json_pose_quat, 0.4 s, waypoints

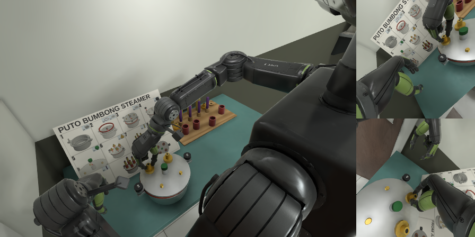R 404 193 944, 0 0 -100, 20 98 0, 5, tips 15 32 124, 16 61 126, 6 44 67, -10 41 59, -22 40 54. L 369 369 972, 0 0 -100, -93 36 0, 41, tips 15 -19 124, 23 -75 125, 6 -75 125, -10 -40 66, -22 -39 60. Base. Camera 11 356 1470, 61 -49 -62, -66 -75 -6
{"right": {"position": [0.404, 0.193, 0.944], "rotation": [0.002, -0.098, -0.995, 0.000], "gripper": 0.005, "thumb": [0.015, 0.032, 0.124], "index": [0.016, 0.061, 0.126], "middle": [0.006, 0.044, 0.067], "ring": [-0.010, 0.041, 0.059], "little": [-0.022, 0.040, 0.054]}, "left": {"position": [0.369, 0.369, 0.972], "rotation": [0.001, -0.568, 0.823, 0.000], "gripper": 0.041, "thumb": [0.015, -0.019, 0.124], "index": [0.023, -0.075, 0.125], "middle": [0.006, -0.075, 0.125], "ring": [-0.010, -0.040, 0.066], "little": [-0.022, -0.039, 0.060]}, "base": [0.000, 0.000, 0.000]}

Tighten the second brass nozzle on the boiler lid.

{"right": {"position": [0.404, 0.192, 0.944], "gripper": 0.012, "thumb": [0.010, 0.028, 0.124], "index": [0.020, 0.065, 0.126], "middle": [0.006, 0.044, 0.069], "ring": [-0.010, 0.041, 0.062], "little": [-0.022, 0.039, 0.056]}, "left": {"rotation": [0.001, -0.568, 0.823, 0.001], "index": [0.023, -0.074, 0.125], "little": [-0.021, -0.039, 0.060]}}
